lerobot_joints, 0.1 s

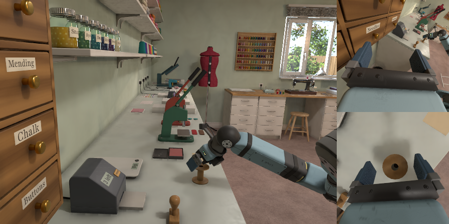R joints -41 42 57 130 -143 83 40, 303 -698 77, 44 -48 -76, -74 -67 0, 94. L joints 84 53 -88 124 35 -6 -122, 537 77 244, 39 -92 -7, -90 -40 14, 94. Torso joints 254. Camera 412 179 465, 2 -98 -22, -100 -3 3
{"right_j1.pos": -40.9, "right_j2.pos": 41.6, "right_j3.pos": 56.6, "right_j4.pos": 129.9, "right_j5.pos": -142.8, "right_j6.pos": 83.4, "right_j7.pos": 40.0, "right_grip.pos": 100, "left_j1.pos": 83.8, "left_j2.pos": 52.6, "left_j3.pos": -88.1, "left_j4.pos": 123.6, "left_j5.pos": 35.5, "left_j6.pos": -5.5, "left_j7.pos": -121.8, "left_grip.pos": 100, "t1.pos": 254.2}

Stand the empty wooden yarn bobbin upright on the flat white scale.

{"right_j1.pos": -40.7, "right_j2.pos": 40.7, "right_j3.pos": 54.1, "right_j4.pos": 128.6, "right_j5.pos": -144.8, "right_j6.pos": 80.9, "right_j7.pos": 39.9, "right_grip.pos": 100, "left_j1.pos": 83.8, "left_j2.pos": 52.6, "left_j3.pos": -88.1, "left_j4.pos": 123.5, "left_j5.pos": 35.4, "left_j6.pos": -5.5, "left_j7.pos": -121.8, "left_grip.pos": 100, "t1.pos": 254.2}
